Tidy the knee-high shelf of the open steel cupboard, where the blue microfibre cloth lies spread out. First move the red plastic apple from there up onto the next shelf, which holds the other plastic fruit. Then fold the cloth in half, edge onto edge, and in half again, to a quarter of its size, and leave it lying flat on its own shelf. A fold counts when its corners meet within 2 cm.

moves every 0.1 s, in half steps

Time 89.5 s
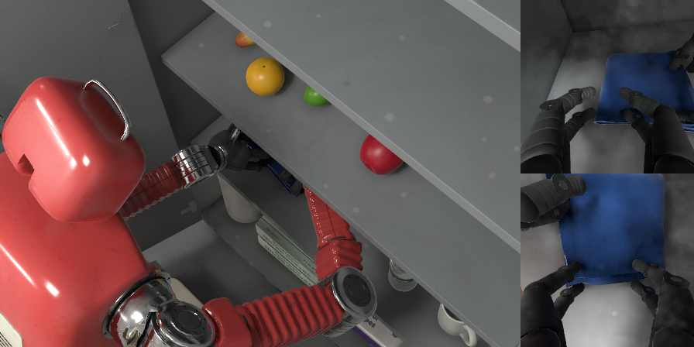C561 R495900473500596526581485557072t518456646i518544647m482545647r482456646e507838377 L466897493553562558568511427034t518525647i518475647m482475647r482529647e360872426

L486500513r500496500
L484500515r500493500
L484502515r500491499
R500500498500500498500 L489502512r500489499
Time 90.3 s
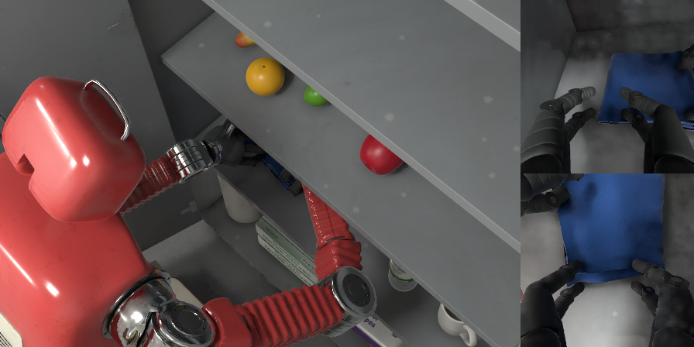C561 R495900474500596527581484556071t519456647i518544647m482545647r482456646e506838377 L463897496553562558568510427034t518525647i518475647m482475647r482529648e358872428

L495500503r500484496
L496490501r500487496
R503500497502498500500 L499480496500498500500
R503498495513496507500t499499499 L501472486497496497500e506500491
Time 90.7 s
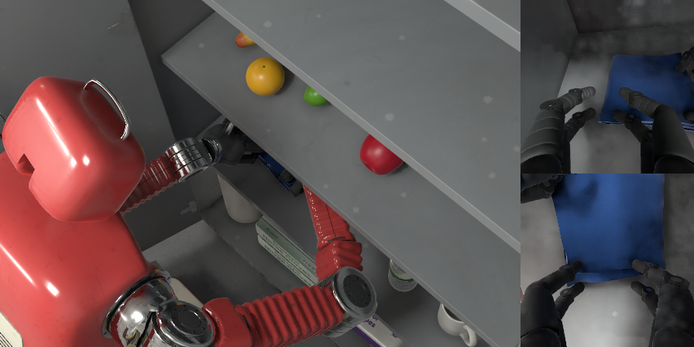C561 R495900473499596528581484557071t519456647i518544647m482545647r482456646e507838376 L463895495553562558569510428034t518525647i518475647m482475647r482516644e358872427

R504494493523496516500t499501499i500498500m500499499r500502500 L500468477491492496500r500503501e511500482
R504490493526498521500t500504499i500495500m500496499r500505500 L497468470489488493500r500508503e514500468
R503486497527502523500t500505500m500495500e511510447 L497470470487488493500r500509503
R500484502520508526500t500505500i500495500m500495500r500505500 L499482481r500507502
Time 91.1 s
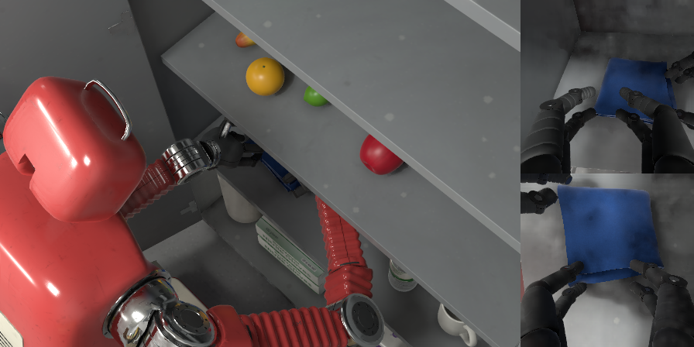C561 R495898473485588545583487554064t518460646i518540647m482541646r482459646e509841366 L463889490551564557574501433034t518525647i518475647m482475647r482522646e361872422

R498482508515514529500t500505500i500496500m500495500r500505500 L500492494
R493486511511518530500t500501500i500498500m500498500r500502500
R493486511509518529500t500514498i500479496m500479497r500521497
R491484512509518529500t500501500i500499500m500499500r500501500
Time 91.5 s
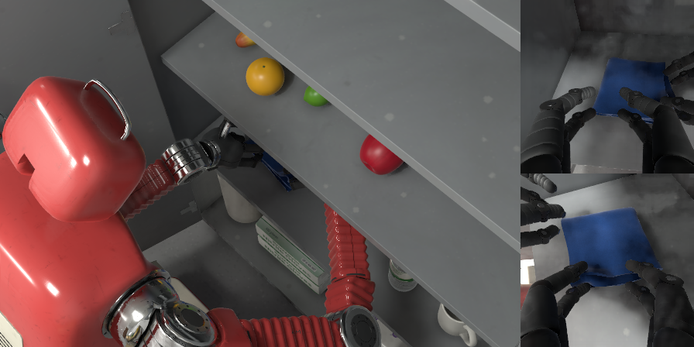C561 R494895476473579555591503542045t518468646i518529645m482531646r482470646e508843362 L463889489551564557574501433034t518525647i518475647m482475647r482525647e361871421

R493484511510516527500t500506499i500491499m500491499r500509499
R497488505508510517500t500514497i500483496m500482496r500517496
Rt500517497i500479495m500479495r500521495
Rt500510499i500488498m500488498r500512498
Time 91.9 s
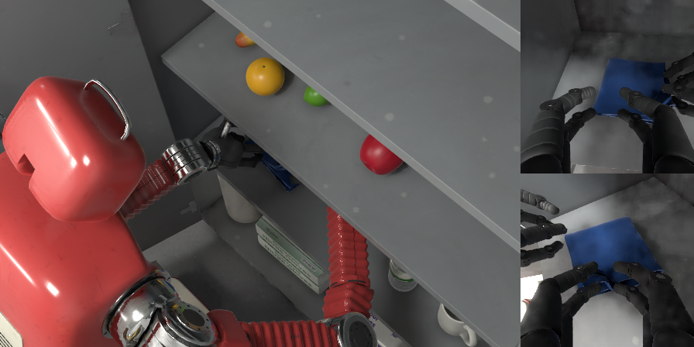C561 R493894477468574560593510536015t518482643i518514642m482514642r482486642e506845360 L463889489551564557574501433034t518525647i518475647m482475647r482525647e361871421

R498498500500500500500t500503501
Rt500492504i500513505m500512505r500488505
Rt500489503i500516504m500515504r500485504
R500496500t500487502i500517503m500516503r500483503
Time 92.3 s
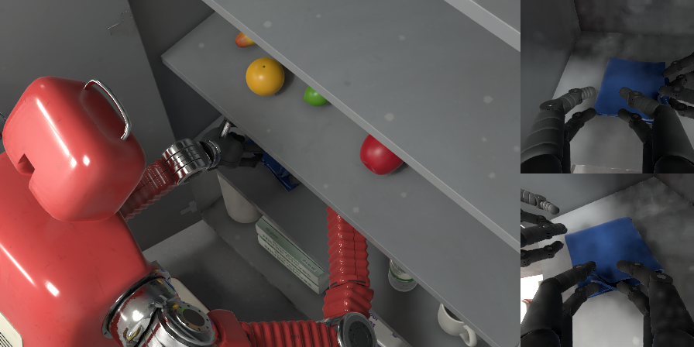C561 R493894477468574560593511536034t518475647i518524646m482524646r482476646e506846360 L463889489551564557574501433034t518525647i518475647m482475647r482525647e361871421

Rt500488500i500514501m500514501r500486501
Rt500491500r500490500
Ri500506500m500506500
Rt500498500
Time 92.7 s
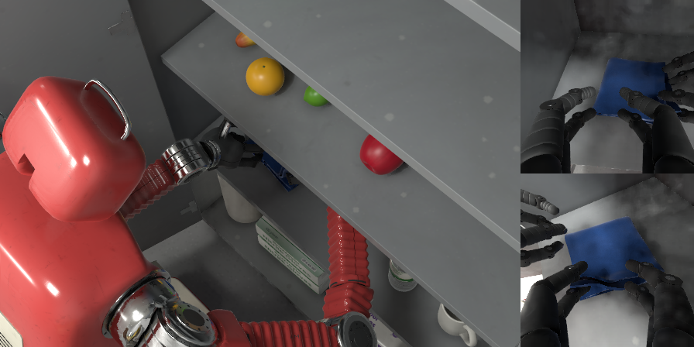C561 R493894477468574560593511536055t518464647i518535647m482535647r482465646e506845360 L463889489551564557574501433034t518525647i518475647m482475647r482525647e361871421

hold
hold
R504504491 L486498490
R509512480 L474502481
R513514474 L469502478
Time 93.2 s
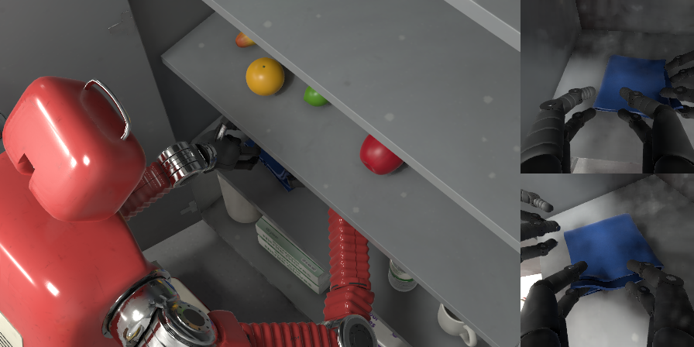C561 R494895475468574560593510536056t518464647i518536647m482536647r482464646e506846358 L460890487551564557574501433034t518525647i518475647m482475647r482525647e358871419

R512512476 L470502480
R513508474 L470504480
R511506472 L470504480
R506504468 L469504478e465494483
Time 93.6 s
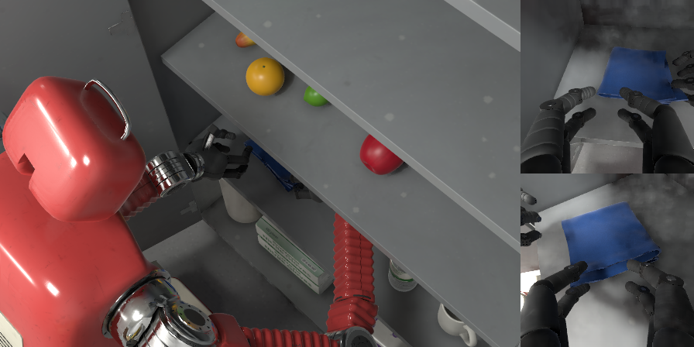C561 R497898469468574560593510536056t518464647i518536647m482536647r482464646e507846353 L453891483551564557574501433034t518525647i518475647m482475647r482525647e351870414

R497500464 L472502481e467494485
R483492461 L482500489e480496491
R474486463 Le493498496
R481490477
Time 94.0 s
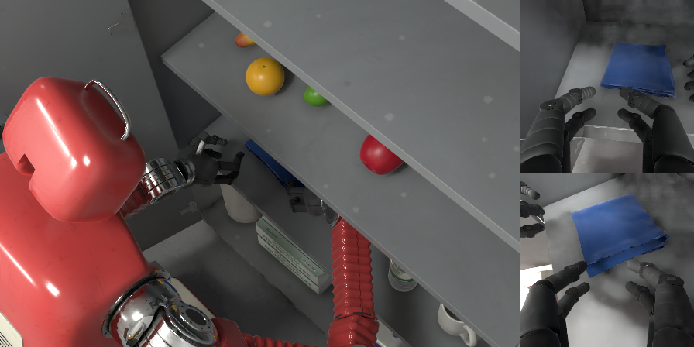C561 R494897461468574560593510536056t518464647i518536647m482536647r482464646e507847345 L449891481551564557574501433034t518525647i518475647m482475647r482525647e347869412

R494494492
hold
hold
R484480482501514496500 L484498490498500501500
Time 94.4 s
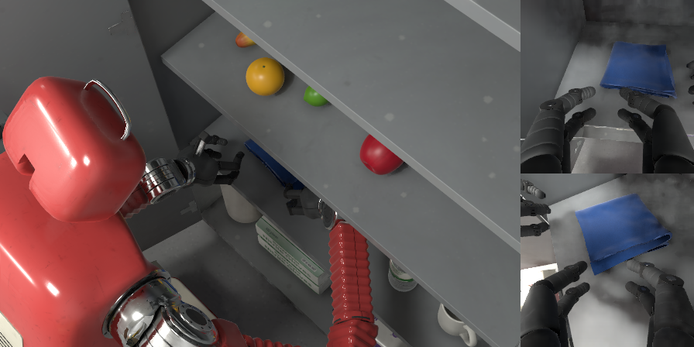C561 R493897461468574560593510536056t518464647i518536647m482536647r482464646e508847344 L450891481551564557574501433034t518525647i518475647m482475647r482525647e347869412

R470462464502526490500 L468500480495500503500
R462454453503532488500 L459500473495500505500
R462458455502534490500 L463502476495500505500e466490487
R458462452504536491500 L463504476495500505500e465490491
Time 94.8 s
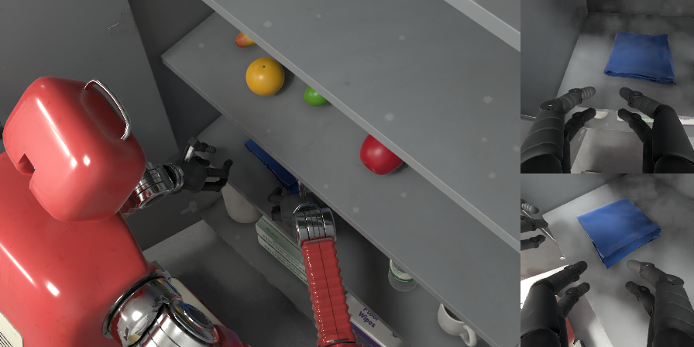C561 R487890453485574565598504518056t518464647i518536647m482536647r482464646e503850332 L443892476549568555574500433034t518525647i518475647m482475647r482525647e340867409

R457468448504534493500 L463502476495500505500
R458474446505534497500e448528454 L465500475495502505500
R456478444505534497500e439528454 L463502474495502505500
R455482441504536499500e427530453 L463502476495500505500
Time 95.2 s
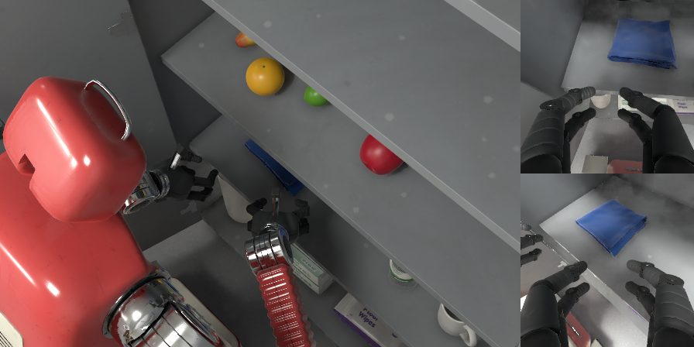C561 R478883440508572569599500489056t518464647i518536647m482536647r482464646e492856321 L434893470547572551573500432034t518525647i518475647m482475647r482525647e333864406

R458484444504534499500e426528459 L466502479495500505500
R473490466502522499500 L479500486
R492496490
R498498500500500500500 L500498500
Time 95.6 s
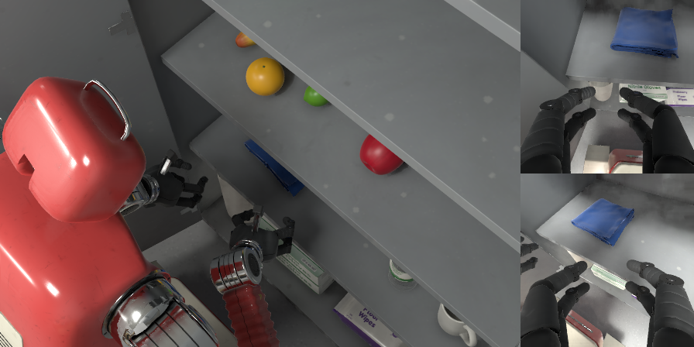C561 R472881433519571568596500473056t518464647i518536647m482536647r482464646e481860316 L429894467545574549573500432034t518525647i518475647m482475647r482525647e329862404

hold
hold
hold
hold
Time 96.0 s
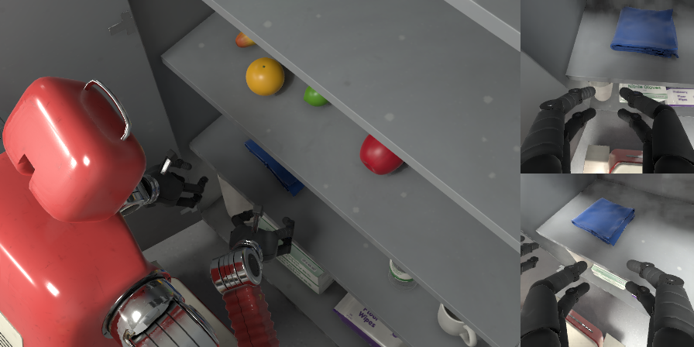C561 R472881433519571568596500474056t518464647i518536647m482536647r482464646e481860316 L429894467545574549573500432034t518525647i518475647m482475647r482525647e329862404

hold
hold
hold
hold
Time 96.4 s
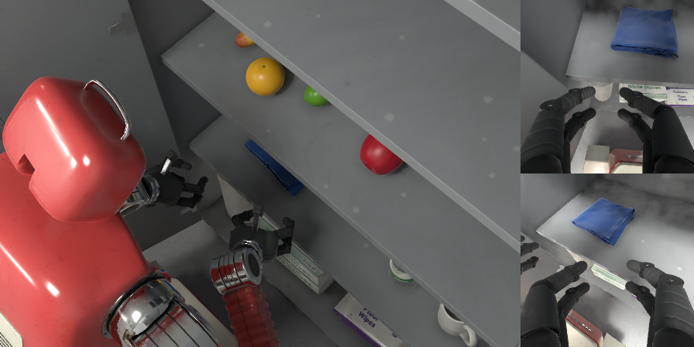C561 R472881433519571568596500474056t518464647i518536647m482536647r482464646e481860316 L429894467545574549573500432034t518525647i518475647m482475647r482525647e329862404

hold
hold
hold
hold
R500498500
done
